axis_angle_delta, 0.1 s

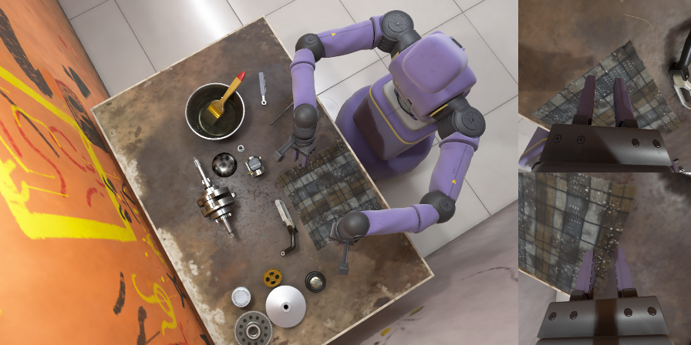R 512 5 68, 24 39 -89, 38 -88 -29, 22. L 545 255 72, 17 12 -98, 67 -74 2, 21. Camera 729 160 1185, -8 -16 -98, -86 51 -1

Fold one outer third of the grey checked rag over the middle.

right position: -1.8 0.3 0.1; rotation: -0.42 -0.02 0.91 8.8
left position: -2.0 -0.1 -0.1; rotation: -0.30 0.18 0.94 5.9; gripper: 2.4
